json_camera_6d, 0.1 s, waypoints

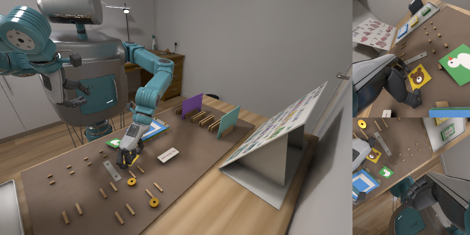R -299 -69 516, 24 6 97, -55 83 9, 12, tips 15 33 125, 21 60 125, 4 61 126. L -153 149 555, -3 86 51, 37 -46 81, 37, tips 15 -11 112, 15 -82 113, 6 -44 74. Base. Camera 1230, 4 -86 -52
{"right": {"position": [-0.299, -0.069, 0.516], "rotation": [0.799, 0.553, -0.235, -0.549, 0.831, 0.087], "gripper": 0.012, "thumb": [0.015, 0.033, 0.125], "index": [0.021, 0.060, 0.125], "middle": [0.004, 0.061, 0.126]}, "left": {"position": [-0.153, 0.149, 0.555], "rotation": [-0.929, -0.213, 0.303, 0.369, -0.465, 0.805], "gripper": 0.037, "thumb": [0.015, -0.011, 0.112], "index": [0.015, -0.082, 0.113], "middle": [0.006, -0.044, 0.074]}, "base": [0.000, 0.000, 0.000]}

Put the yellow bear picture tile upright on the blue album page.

{"right": {"position": [-0.297, -0.068, 0.515], "rotation": [0.799, 0.552, -0.241, -0.546, 0.832, 0.096], "gripper": 0.013, "thumb": [0.015, 0.033, 0.125], "index": [0.021, 0.060, 0.125], "middle": [0.004, 0.060, 0.125]}, "left": {"position": [-0.153, 0.155, 0.559], "rotation": [-0.924, -0.224, 0.309, 0.380, -0.462, 0.801], "gripper": 0.028, "thumb": [0.016, -0.017, 0.107], "index": [0.016, -0.077, 0.108], "middle": [0.006, -0.043, 0.074]}, "base": [0.000, 0.000, 0.000]}
